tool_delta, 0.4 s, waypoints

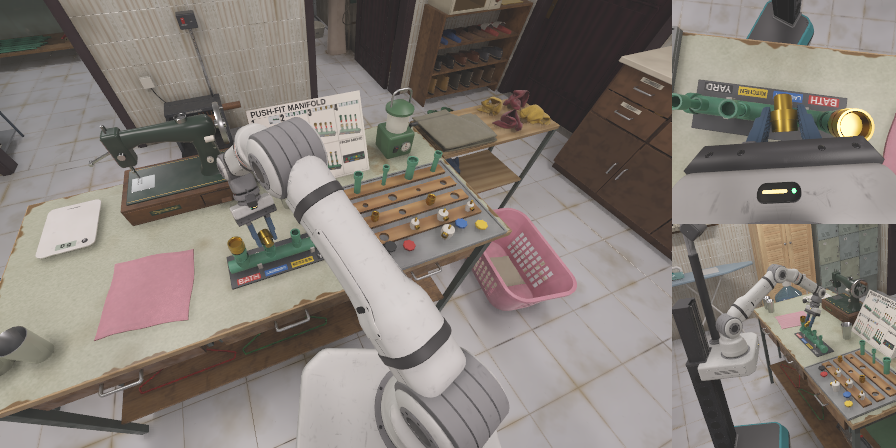R -201 684 487, 26 87 -42, -84 -1 -54, 37. Camera 805, 0 78 62, 100 0 0

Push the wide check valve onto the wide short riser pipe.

R494500513500500500489
